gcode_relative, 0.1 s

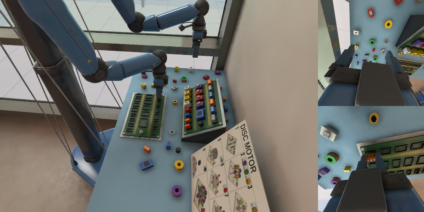R 369 73 48, 0 -1 -100, -1 -100 1, 29. L 550 275 207, 0 0 -100, 0 -100 0, 94. Base. Camera 452 -717 761, -8 69 -72, 99 10 0

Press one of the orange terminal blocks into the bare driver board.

T1 G91 G1 X0.2 Y0.0 Z-0.5 A0.0 B0.0 C0.0 S0.2
